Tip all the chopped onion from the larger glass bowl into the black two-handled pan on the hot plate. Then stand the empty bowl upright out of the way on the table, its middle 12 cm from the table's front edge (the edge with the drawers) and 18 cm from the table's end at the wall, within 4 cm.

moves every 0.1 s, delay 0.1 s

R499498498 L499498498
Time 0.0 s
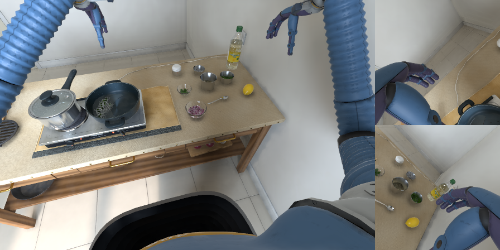C552 R590586421500600500474500597116t515473639i523611642m506611642r489611637e640621327 L416585432500600500526500403116t515527639i523389642m506389642r489389637e362589316

R498499498500500501500t500503501i500496500m500496500r500496500e501500499
R496501499500501502500t500506502i500493500m500493500r500493500e504499497
R492506499499502505500t500509502i500490500m500490500r500490500e506500493
R488511498499503509500t500510501i500490500m500489500r500489500e501508491
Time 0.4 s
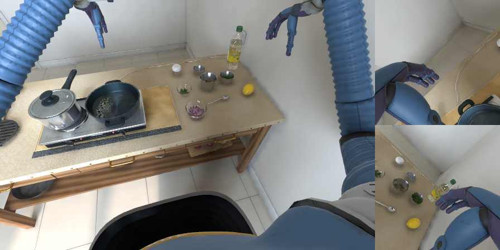C552 R589587421498600499475500597113t515477640i523605642m506606642r489606637e641621326 L416585431500600500526500403116t515527639i523389642m506389642r489389637e362589316

R483517498499505513500t500509503i500489500m500489500r500489500
R479523497498506516500t500509501i500489500m500489500r500489500 L499499499
R477525498498506517500t500512501i500489500m500489500r500489500
R475527498498506517500t500513500i500489500m500489500r500489500
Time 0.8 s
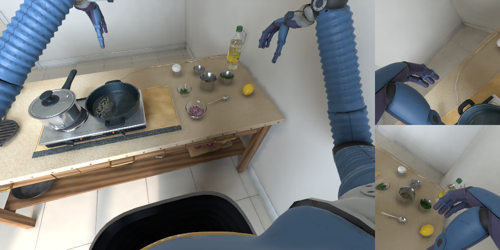C552 R581595421478597498482498598087t515490643i523591642m506592642r490592637e638628322 L416585432500600500526500403116t515527639i523389642m506389642r489389637e362589316

R474528498498507517500t500505499i500489500m500489500r500489500
R475529497498508518500t500503500i500489500m500489500r500489500
R474530497498508518500t500503498i500495500m500495500r500495500
R473532498498508517500t500507499i500495500m500495500r500495500
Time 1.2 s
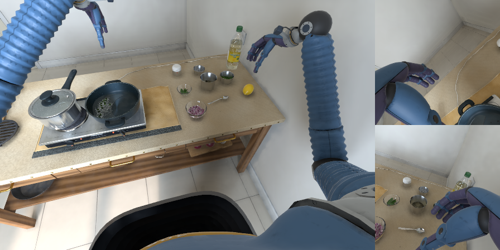C552 R569607420453588498493498600067t515496643i523578642m506578642r490578637e626644315 L416585432500600500526500403116t515527639i523389642m506389642r489389637e362589316

R472534499498508516500t500506500m500497500
R471535499498509516500
R470538499498510516500t500505501e452535471
R469540499498510516500t500505501
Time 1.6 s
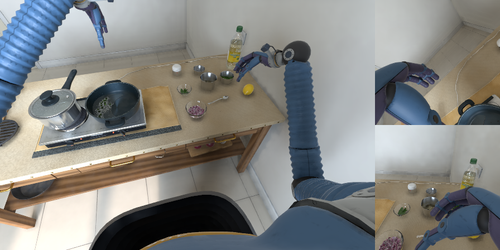C552 R557622421433574503506502600055t515504643i523574642m506574642r490575637e610659304 L416585432500600500526500403116t515527639i523389642m506389642r489389637e363589317

R468542499498511515500i500497500m500498500
R468544500499511513500t500501500i500499500m500499500
R469545501500511509500t500501500e457520465
R470545502502512506500i500501500m500501500e476514466
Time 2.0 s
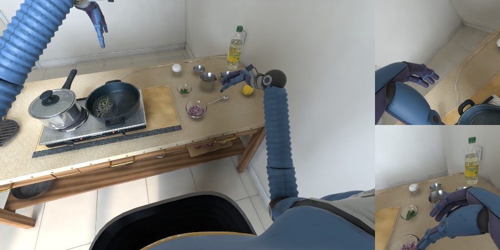C552 R543640422420559512520507598050t515508644i523573642m506573642r490575637e590672289 L417585432500600500526500403116t515527639i523389642m506389642r489389637e363589317

R474541503503511503500i500501500e494508471
R480536503504509499500e502505478
R487525503504507497500e500503486
R492516502504505497500e501501492
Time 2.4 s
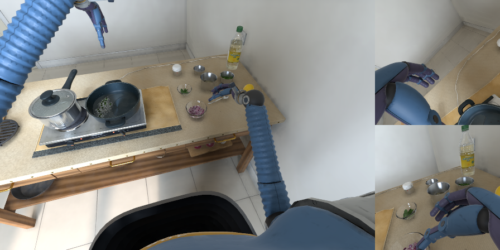C552 R533657424422556526534503594050t515508644i523574642m506574642r490575637e585676277 L417585432500600500526500403116t515527639i523389642m506389642r489389637e363589317

R496508501e502500497
hold
hold
hold
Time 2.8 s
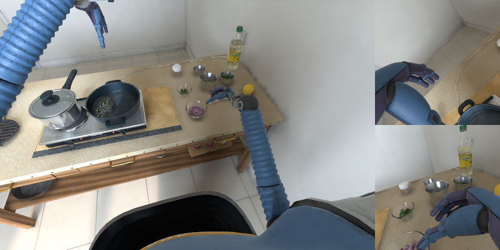C552 R532660425424557530537500593051t515508644i523574642m506574642r490575637e586676274 L417585432500600500526500403116t515527639i523389642m506389642r489389637e363589317

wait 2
R500497499
R500496498
hold
R500498499
hold
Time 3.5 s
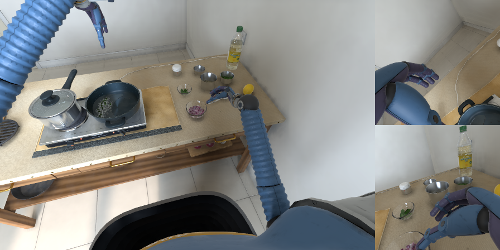C552 R532660425424557530537500593051t515508644i523574642m506574642r490575637e586676274 L417585432500600500526500403116t515527639i523389642m506389642r489389637e363589317

hold
R496501501
R491505503e496500504
R484512507e505497508
R479518511e504497511
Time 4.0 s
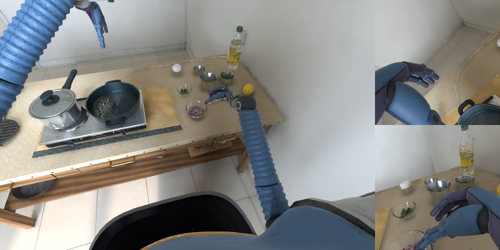C552 R529662426424557530537500593051t515508644i523574642m506574642r490575637e585677275 L417585432500600500526500403116t515527639i523389642m506389642r489389637e363589317

R476522513e492499511
R476523512t499501500i500498500m500498500r500498500e484501510
R479520510t499504500i500495500m500495500r500495500e494499510
R483516507i500495500r500495500e505497510
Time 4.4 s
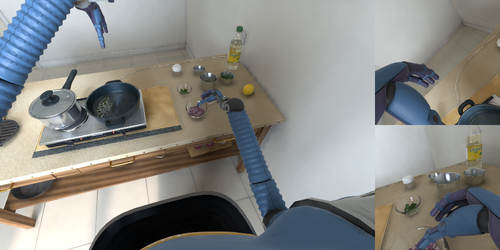C552 R519672432424557530537500593049t515509644i523573642m506573642r490574637e584676279 L417585432500600500526500403116t515527639i523389642m506389642r489389637e363589317

R489512505t500504500i500495500m500495500r500495500e504498508
R493509503t500505500i500497500r500496500e498500505
R496504501t500506501i500496499e496500503
Rt500501500i500499500m500499500r500499500e498500502
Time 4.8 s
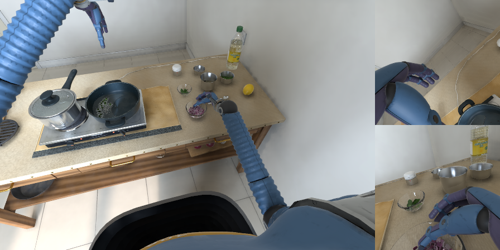C552 R515677434424557530537500593037t515515644i523567642m506567642r490568637e584675281 L417585432500600500526500403116t515527639i523389642m506389642r489389637e363589317

Rt500501500
Ri500499501m500498500r500498500
Rt500505500i500495500m500495500r500495500
hold
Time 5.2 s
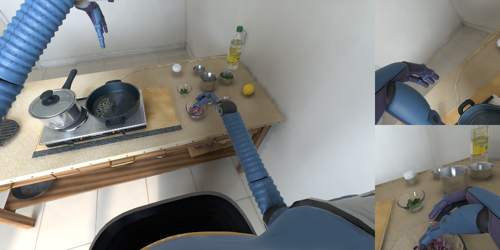C552 R515677434424557530537500593034t515517644i523565643m506566642r490566637e584675281 L417585432500600500526500403116t515527639i523389642m506389642r489389637e363589317

Rt500505500i500494500m500495500r500495500
Rt500505500i500495500m500495500r500495500
Rt500505500i500495500m500495500r500495500
Rt500505500i500494500m500495500r500495500
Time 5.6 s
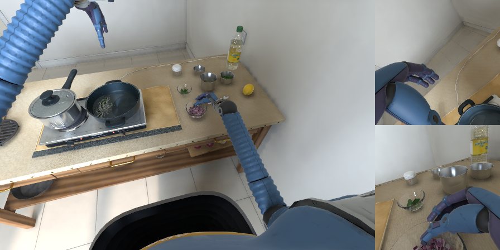C552 R515677434424557530537500593021t515523644i523558642m506559642r490559637e584675281 L417585432500600500526500403116t515527639i523389642m506389642r489389637e363589317

Rt500505500i500495500m500495500r500495500
Rt500499500i500495500m500495500r500495500
Ri500494500m500495500r500495500
Ri500495500m500495500r500495500
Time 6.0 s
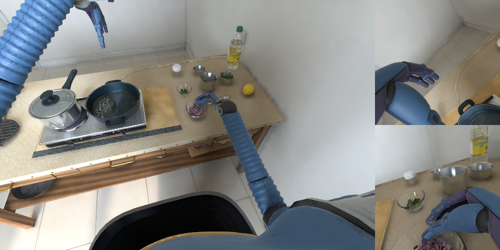C552 R515677434424557530537500593012t515526644i523552642m506553642r490553637e584675281 L417585432500600500526500403116t515527639i523389642m506389642r489389637e363589317

Ri500494500m500495500r500495500
Rm500495500r500495500
Rt500505500i499498499m500499499
Rt501516500i498493496m500498498r500495500
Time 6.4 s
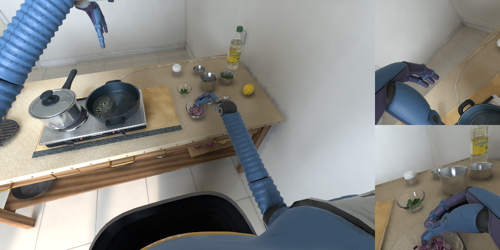C552 R515677434424557530537500593007t515524644i523546643m506547642r490547638e584675281 L417585432500600500526500403116t515527639i523389642m506389642r489389637e363589317

Rt502528497i497488493m500495496
R500497499t502533495i496484491m500493496
R500493499m500492496r500495497
R500488499t503531495i495481490m499489495r501493496
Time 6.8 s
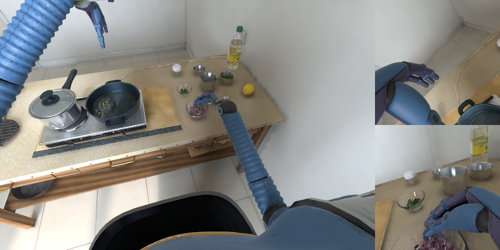C552 R515677434424557530537500593000t514531644i522546642m506547641r489545639e584675281 L417585432500600500526500403116t515527639i523389642m506389642r489389637e363589317

R499478499
R498468499
R495458499500500499500t504532495i496483491
R492455498
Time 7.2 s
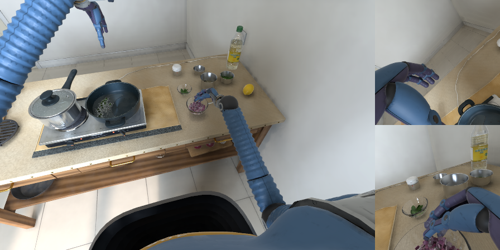C552 R514667434424557531537500593000t514531644i522545642m505547642r490545638e583675283 L417585432500600500526500403116t515527639i523389642m506389642r489389637e363589317

R489458498
R488465498
R490476498
R494485498
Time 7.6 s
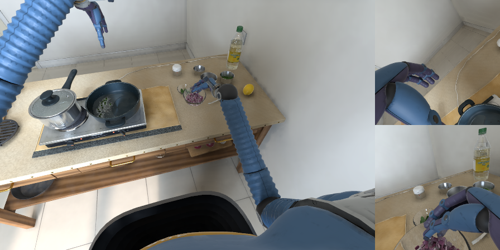C552 R510652433424558531537499593000t514531644i523544642m505547642r490545638e580674289 L417585432500600500526500403116t515527639i523389642m506389642r489389637e363589317

hold
R500495499
hold
R500498499
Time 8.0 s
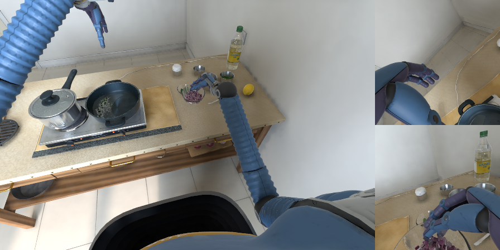C552 R509650433424558531537499593000t514531644i523544642m505547642r490545638e578674290 L417585432500600500526500403116t515527639i523389642m506389642r489389637e363589317

hold
Rt505532495r500492495
R499496500499499501500 L499498498
R496492501499498501500 L498497498
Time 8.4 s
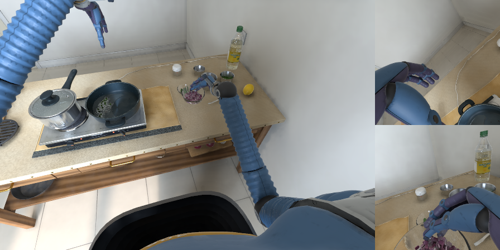C552 R509650433424558530537500593000t514531644i523544642m505546642r489545638e578674290 L417585432500600500526500403116t515527639i523389642m506389642r489389637e363589317

R490487503500495501500 L494496497
R482481505500491500500 L491495496
R473475508500487500500e507484538 L487494495
R464471510499484500500e504480545 L484493495
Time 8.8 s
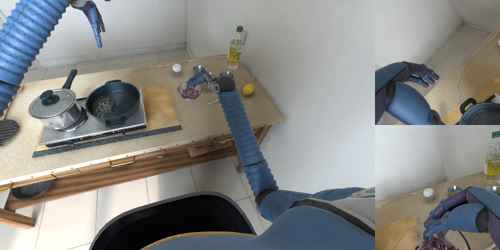C552 R502644435421557523528500596000t514531644i523545642m505546642r489545638e579672296 L414584431500600500526500403116t515527639i523389642m506389642r489389637e362589316

R458470511499483500500e497478548 L481491494
R453472511500482500500 L480491493
R451476510500482500500 L478491492
R449479509500483500500 L478490492
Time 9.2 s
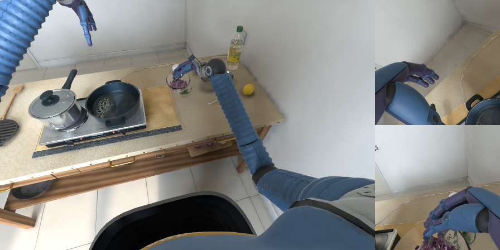C552 R484634438418557502503500600000t514531644i523545642m505546642r489545638e579663315 L406581429500600500526500403116t515527639i523389642m506389642r489389637e358588312

R448482507500483500500 L478490493
R447485506501483499500 L479490493
R446488506503483497500 L480491493
R444490505505484497500e476469538 L482491493
